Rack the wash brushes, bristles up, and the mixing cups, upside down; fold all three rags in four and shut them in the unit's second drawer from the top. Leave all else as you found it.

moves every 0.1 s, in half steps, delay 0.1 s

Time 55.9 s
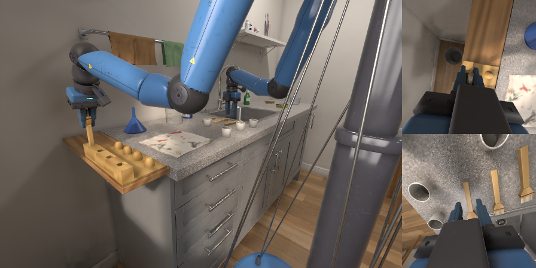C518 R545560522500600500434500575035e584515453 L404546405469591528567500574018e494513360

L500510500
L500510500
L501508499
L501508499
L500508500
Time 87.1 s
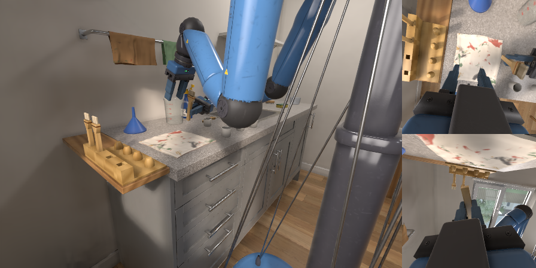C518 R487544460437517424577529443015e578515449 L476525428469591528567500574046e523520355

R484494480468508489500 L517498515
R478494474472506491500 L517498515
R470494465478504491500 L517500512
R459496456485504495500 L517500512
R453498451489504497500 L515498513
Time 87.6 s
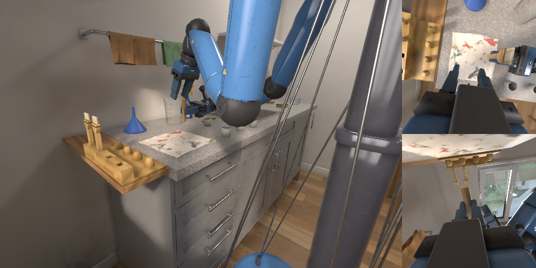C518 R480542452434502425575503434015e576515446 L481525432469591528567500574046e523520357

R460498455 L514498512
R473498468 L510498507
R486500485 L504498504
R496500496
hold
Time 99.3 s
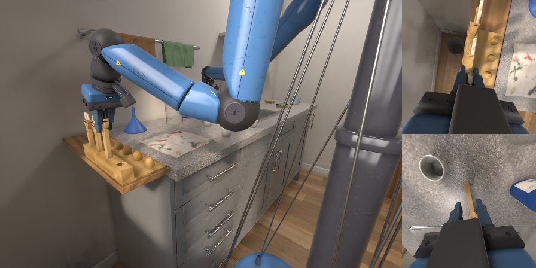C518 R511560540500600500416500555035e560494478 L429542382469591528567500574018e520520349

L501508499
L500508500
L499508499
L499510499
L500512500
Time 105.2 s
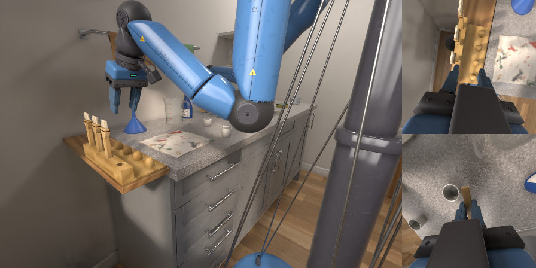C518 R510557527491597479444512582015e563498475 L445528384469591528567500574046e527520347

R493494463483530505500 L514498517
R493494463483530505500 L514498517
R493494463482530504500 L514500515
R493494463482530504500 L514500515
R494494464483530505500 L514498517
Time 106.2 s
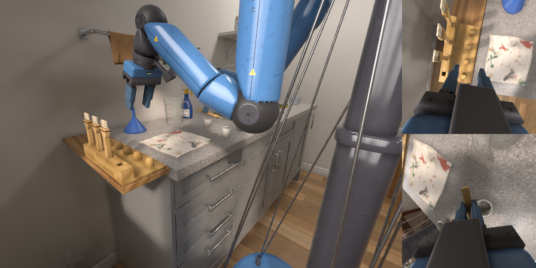C518 R506554506463585462499541591015e574510462 L453528394469591528567500574046e529520346

R494494464482530504500 L514498517
R494494464484530504500 L512498516
R492494466484530504500 L512498516
R492494466483530505500 L514498517
R494492467483530505500 L515498516
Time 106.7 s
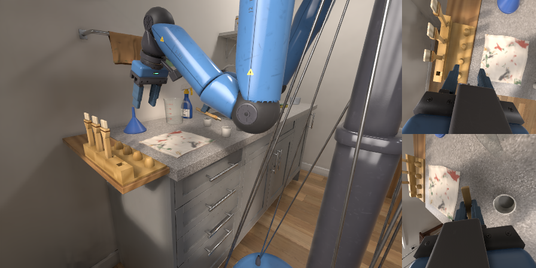C518 R504552497450578462521554582015e580514455 L456527399469591528567500574046e529520346

R495492469483530505500 L515498516
R495492469483530505500 L514498517
R494494467482530504500 L514496517
R492494469480528502500 L514496517
R492494471479524501500 L514498517
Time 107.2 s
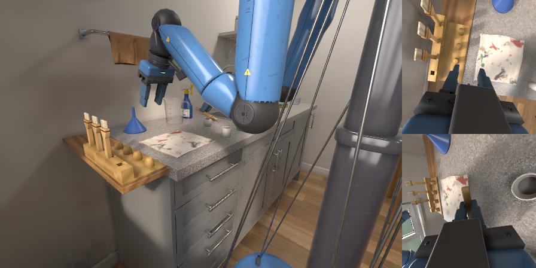C518 R503550488437570466540567562015e587518444 L460527403469591528567500574046e529520346

R492496474477520497500 L512498519
R491496476473514492500 L512498519
R488496478469510491500 L514498517
R488496478468508489500 L514500517
R488496478468508489500 L512500516
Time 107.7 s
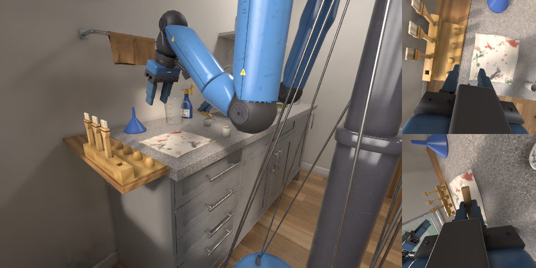C518 R500549481434564461553576537015e588519441 L464526408469591528567500574046e528520346

R488496478468508489500 L514498515
R488496478468506489500 L515498516
R488494478468506489500 L514498517
R488494478468506489500 L514498517
R488496478466508488500 L514498517
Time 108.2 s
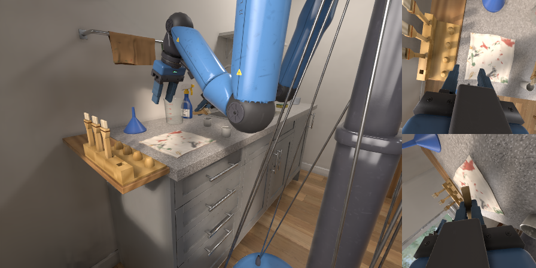C518 R496548475438556446564576506015e584517445 L468526414469591528567500574046e526520347

R488494478466508488500 L514498517
R489494480468506489500 L514498515
R488494481468506489500 L514498515
R486494480468508489500 L512496516
R486494480468508489500 L512496516
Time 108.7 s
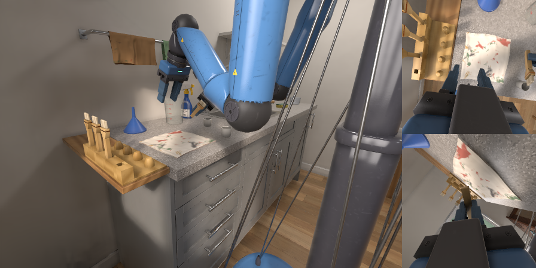C518 R493547469440546434572567481015e581516448 L471526418469591528567500574046e526520349

R485494481468506489500 L514498517
R485494481468506489500 L514498517
R486494483468508489500 L512496516
R486492483466508488500 L514498515
R488492481466506488500 L515498516
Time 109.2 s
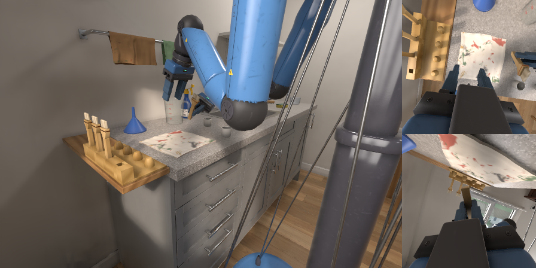C518 R489545464439529426576546455015e578515449 L475525423469591528567500574046e524520351

R488492481468506489500 L514498517
R488494481468508489500 L514498517
R486494483468508489500 L514496517
R485494481468508489500 L512496516
R481494480469506491500 L514498517
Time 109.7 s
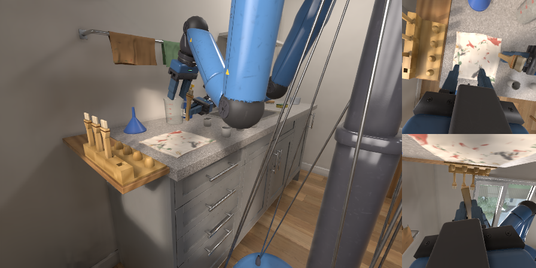C518 R485543458436512424577521439015e577515449 L479524428469591528567500574046e523520354

R478496474472506491500 L514500517
R473496468478506491500 L512498516
R462496456485504495500 L512498516
R452496449490502498500 L514500515
R457498455496502498500 L512500513
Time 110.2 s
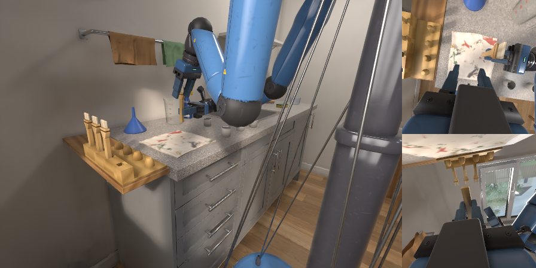C518 R478543450434501425575502434015e576515446 L482524432469591528567500574046e523520357

R471500469499502499500 L507498510
R486500485
hold
hold
hold
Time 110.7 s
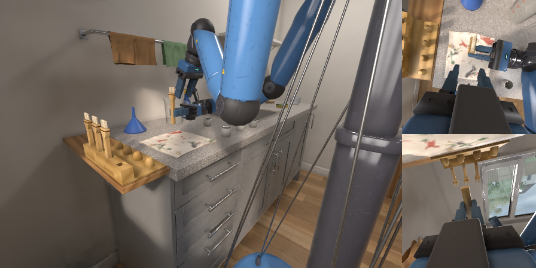C518 R471542443433500426574500433015e573515445 L483524434469591528567500574046e523520358

hold
L496502504501500499503
L488506511
L480508522500500500500
L474510528499500501494
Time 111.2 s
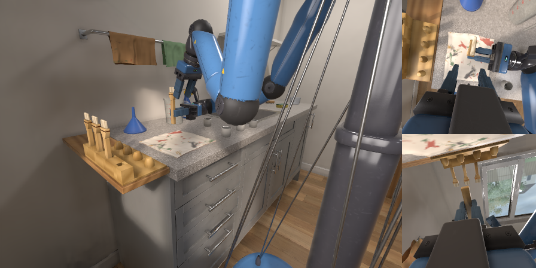C518 R471542443433500426574500433015e573515445 L481525437469591529567499574049e522519360

R500500500 L469510529
L469512529500500500492
L471512527
L471512527
L477510522
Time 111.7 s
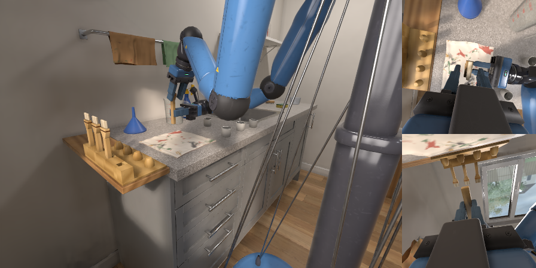C518 R471542443433500426574500433015e573515445 L472529445469591528567500574041e518518367

L484506512
L493502507
hold
hold
hold
hold
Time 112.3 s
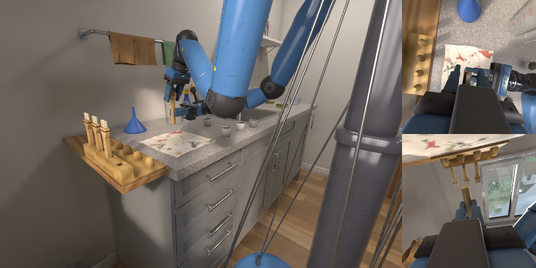C518 R471542443433500426574500433015e573515445 L470529447469591528567500574041e517517368

L500498500500500500460
hold
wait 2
L501500499
hold
hold
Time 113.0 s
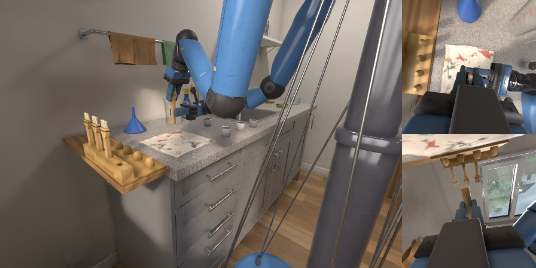C518 R472542443433500426574500433015e573515445 L470529446469591528567500574018e517517368

hold
R499498499501500499520
hold
hold
hold
L500500500
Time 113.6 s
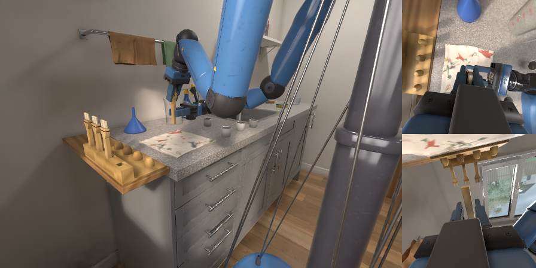C518 R471542443433500426574500433035e573515445 L470529447469591528567500574018e517517368

hold
R505500506 L496500496
R518500516 L490500487
R533502529501500499500 L481500474
R545502542504502496500 L471498461
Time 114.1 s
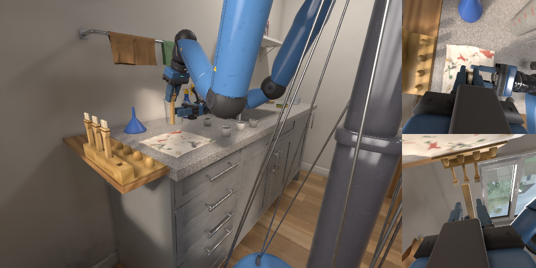C518 R475543447433501426574500433035e575515445 L468530444469591528567500574018e517518366

R551504543509504495506 L470500451
R549506534513504490500 L472502447
R545508524520506486512 L473500445500498500500
R541512517523508484500 L476500446
R538516514525510482505 L480500444
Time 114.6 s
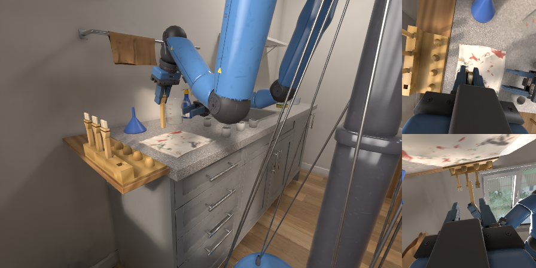C518 R488545456430519431570503429047e585518441 L460530429469591528566499575018e518519358

R536518512526510481500 L485498443
R536516512526510481506 L488500440
R536514512526510481500 L485502440
R538514511527508482506 L483502439
R536514512527508482500 L483502439
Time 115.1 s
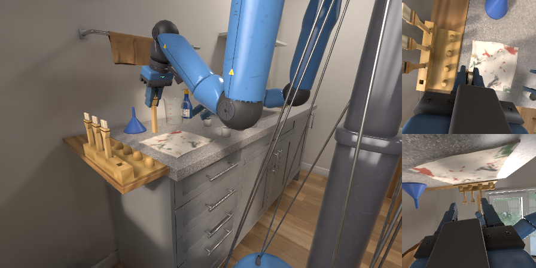C518 R498549460430548447564510424064e594520432 L456530413469591528567499575018e523520350

R536514512527508480505 L485502440
R539514510526508478500 L485500443
R539512507523506478500 L483500442
R537512507522502477500 L483502442
R535512508519500474500 L485502443
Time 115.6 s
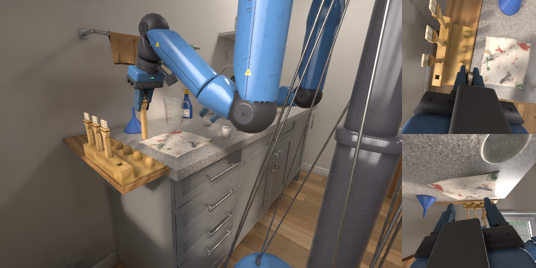C518 R508553462438570464562516423069e599520427 L452530398469591529567499575018e528520347

R535512508518498472500 L486502442
R535512505519496471504 L486502442
R535512505518496469500 L486502442
R537510507516496471500 L486504447
R537508507516496471500 L487506452
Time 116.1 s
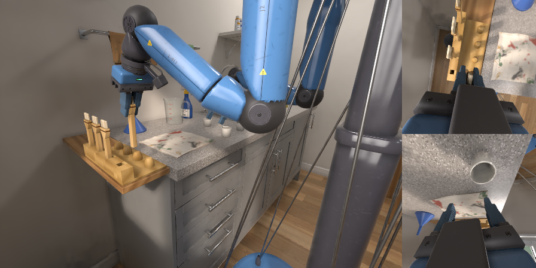C518 R518556464460589477568512427069e600520426 L448531382469591528566499575018e532520346

R535508505518496469504 L487508457
R537508507518496469497 L485512464
R537508507516496471500 L484516471
R537506507516494471500 L485518476
R532504505515496475500 L489516483
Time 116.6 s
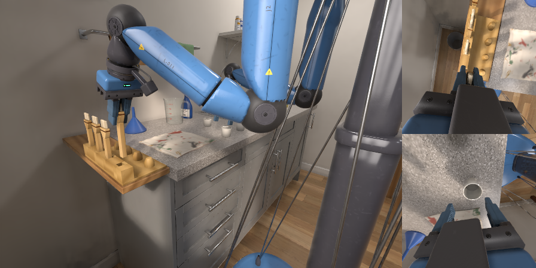C518 R529558467490599494573503432070e599520427 L444535371469591528566499575018e532520347

R524504505512498481500 L492512488500500500500
R514502503507498487500 L496508493
R506500500
hold
hold
hold
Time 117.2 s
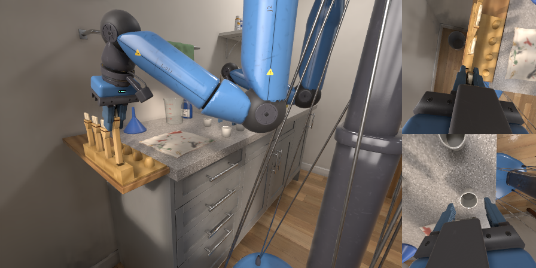C518 R533559467500600500574500433070e599520427 L443537369469591528567499575018e532520347

hold
L501500501
L500502503
L500504503
L500504503
L500508503
L499510501
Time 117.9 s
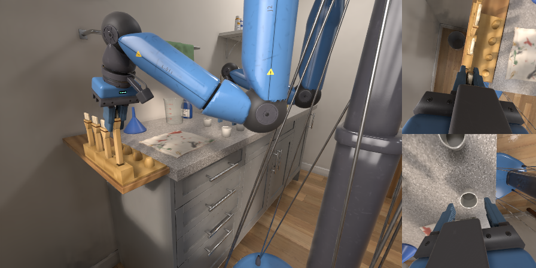C518 R533559467500600500574500433070e599520427 L443538370469591528566499575018e533520347

L500510500
L501512499
L501512499
L501510501
L501510501
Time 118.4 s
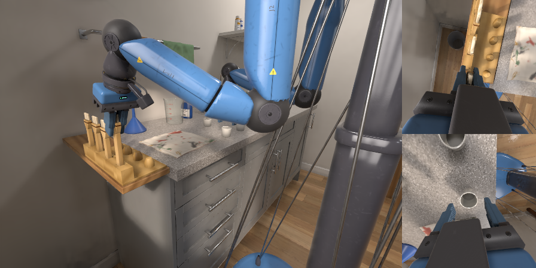C518 R533559467500600500574500433070e599520427 L443541370469591528567499575018e534520347

L500510500
L500512500
L500512500
L500510500
L499508499
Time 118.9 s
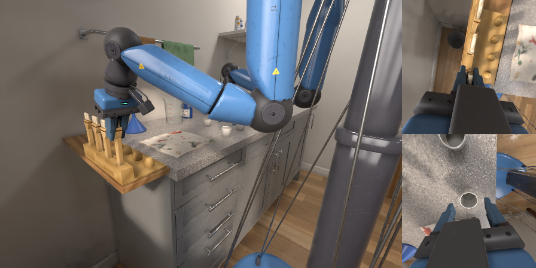C518 R533559467500600500574500433070e599520427 L443545370469591528566499575018e536520347

L500508497
L501510499
L500512500
L500510500
L500510500
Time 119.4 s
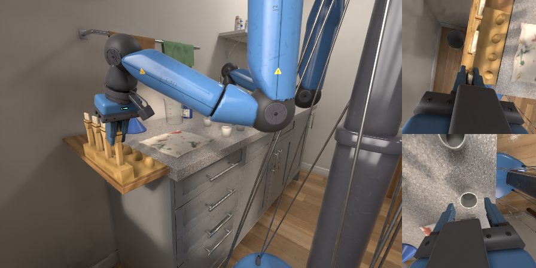C518 R533559467500600500574500433070e599520427 L443547370469591528567499575018e537520347

L500508500
L500500500
hold
L500500500
hold
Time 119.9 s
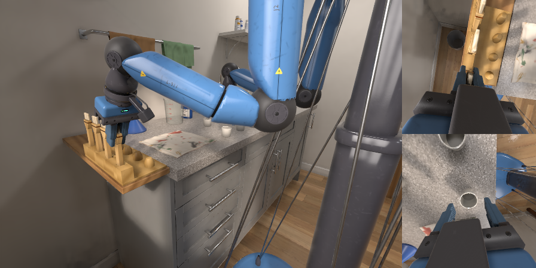C518 R533559467500600500574500433070e599520427 L443548370469591528567499575018e537520347

hold
hold
L500500500500500500528
hold
hold
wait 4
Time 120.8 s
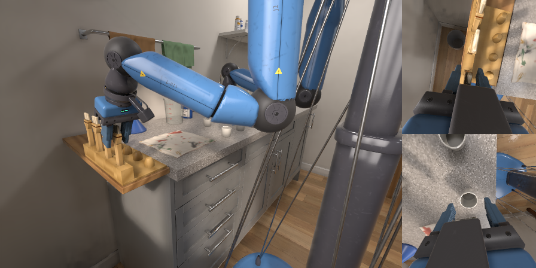C518 R533559467500600500574500433070e599520427 L443548370469591528566499575045e537520347

R500504500 L503494497
R500510500 L506486495
R503518500 L510474493
R503526500 L512462492
R501528501 L513456490
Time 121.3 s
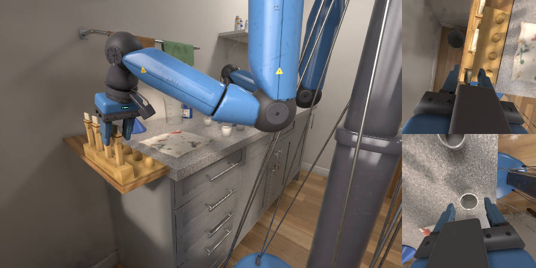C518 R533562467500600500574500433070e600520427 L445544369469591528566499575046e537520347

R501528499 L509452492
R501526499 L506452495
R501524499 L506454497
R500520500 L504460499
R500512500 L506472500
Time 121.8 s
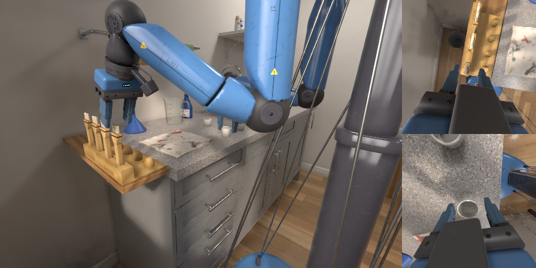C518 R533569467500600500574500433070e601520426 L447532367469591528566500575046e534520347

R500506500 L503484500
hold
hold
R500498500500500500496
hold
R500500500
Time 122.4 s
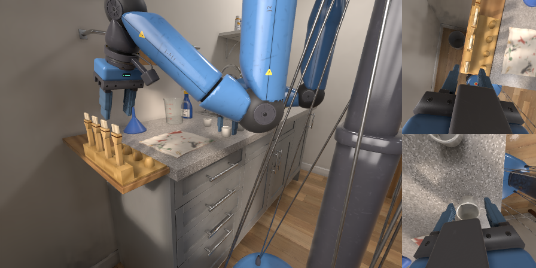C518 R533571467500600500574500433070e601520426 L447528367469591528566499575046e531520347

hold
R500500500500500500496
hold
R500500500500500500496
hold
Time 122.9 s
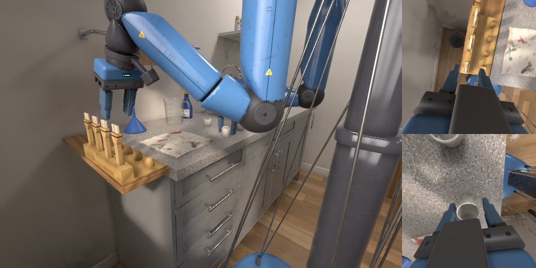C518 R533571467500600500574500433058e601520426 L447528367469591528566499575046e532520347

R500498500500500500496
hold
R500500500500500500496
hold
R501500499500500500496
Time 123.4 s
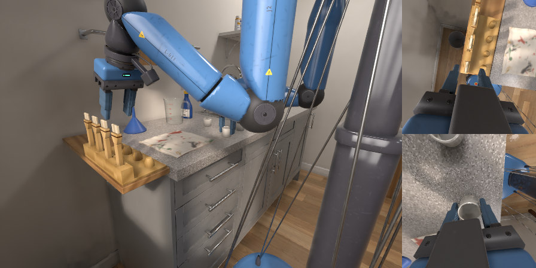C518 R533571467500600500574500433050e601520426 L447528367469591528566499575046e532520347

hold
R500500500500500500496
hold
R500500500500500500496
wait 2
R499490499499500501500 L508500517
R496478498498500504500 L517504539
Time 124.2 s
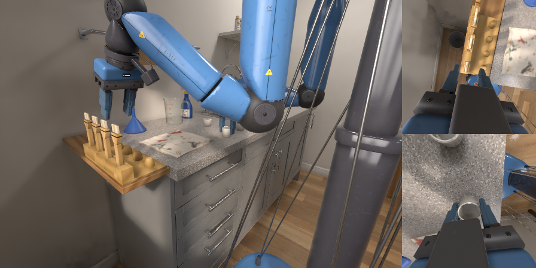C518 R533571467500600500574500433048e601520426 L447528368469591528566499575046e532520347

R490466498495502510500 L528506564499500499500
R485460495493502513500 L536504585497502497500
R478464494490502515500 L539504587499502496500
R473476492487502521500 L536506585500500494504
R469482493485504525500 L529510580503500492500
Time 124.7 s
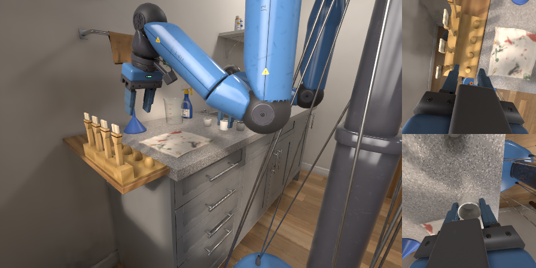C518 R528561466486599492573504432048e600520426 L457530390472592526567499574046e533520344

R468486492485504525500 L525512573507502487506
R466486491485504525500 L521514566515502481500
R468486489484504526500 L520514559518502475505
R468486489484502526500 L515516554521502475500
R469488491486502526500 L511516550522502474504
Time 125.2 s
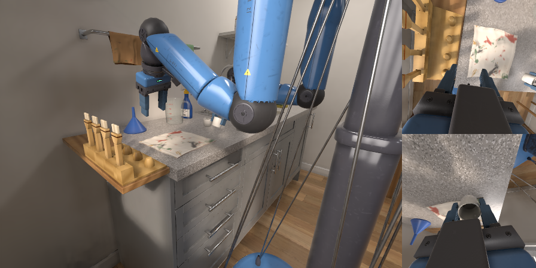C518 R520558463465591479569510428048e601520426 L462534406487592536566481572057e528520347

R469486491485504528500 L511516547523504472500
R469484491484504526500 L513514546523504472505
R468484492482504525500 L513514546522502471500
R468486492482502525500 L514514547522502471505
R469486491484500524500 L514514544523502472500
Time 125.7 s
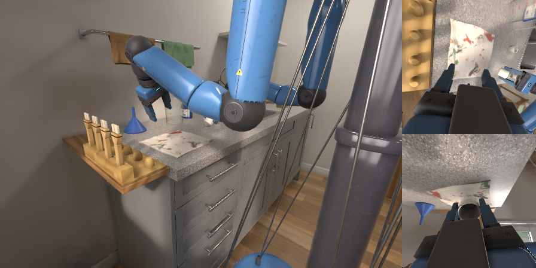C518 R511554461443576467563515424048e602520425 L465538420512582555558449563071e523520350

R471484489482500522500 L514510541523504472500
R472484488478496521500 L514506539522506474500
R471484489477494519500 L515506533522506474500
R471484489478492518500 L516504529522508474500
R472484488477492516500 L518502527522508474505
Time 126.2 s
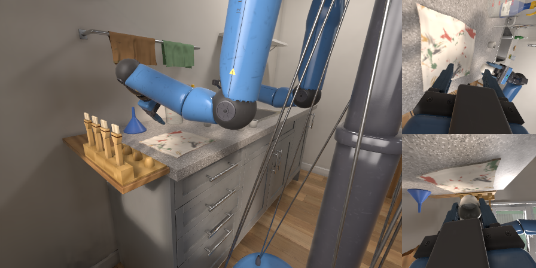C518 R502549457431553451564511424048e598520429 L470541432536560571543421545071e518520352

R473482489475492518500 L519500526522510474500
R472482491475492518500 L522496523522510474500
R472480491475490518500 L521496522522510474497
R475480491477490516500 L521498522522510474500
R473482492477492516500 L519496520522510474500
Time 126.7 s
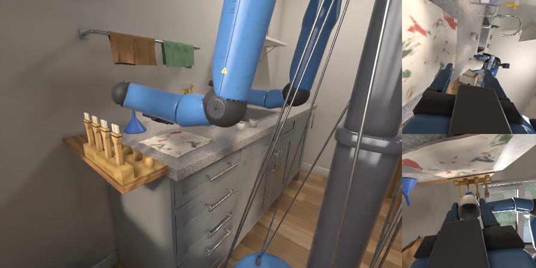C518 R494544454430528435569504427048e591520435 L475541438555532577524406523076e513519355

R472484491475492518500 L518496519522510474500
R475484491477492516500 L518496519522510474500
R478484494478492515500 L518496519522510477500
R483486494481494512500 L514498515516508482500
R487490495487496510500 L510498510510504488500
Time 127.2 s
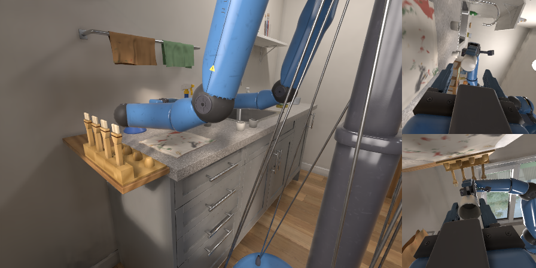C518 R487540452432503426574499432048e583518442 L480540444566503575503400502073e507518359

R493494496 L504498504504502493500
hold
L501498499500500500500
hold
hold
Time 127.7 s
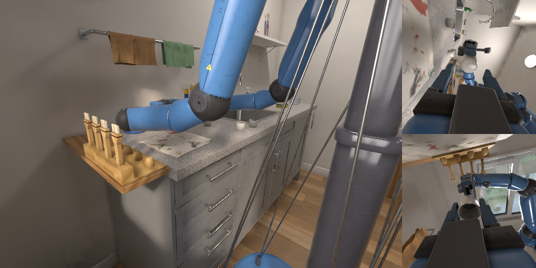C518 R487540451433500426574499433048e582517443 L481540444567500574500400500073e506517360

hold
L505502506500500500503
L514502512500500500497
L521500519
L528496526
L530496529
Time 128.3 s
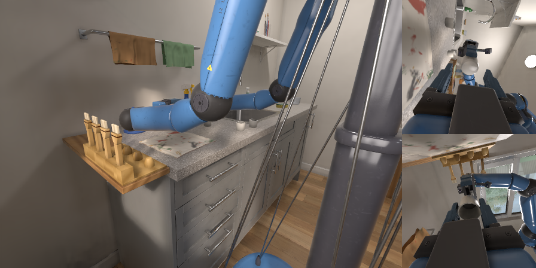C518 R487540451433500426574499433048e582517443 L484540448567500574500400500076e508518360

L529498528
L522500523500500500497
L515498516
L508498509
hold
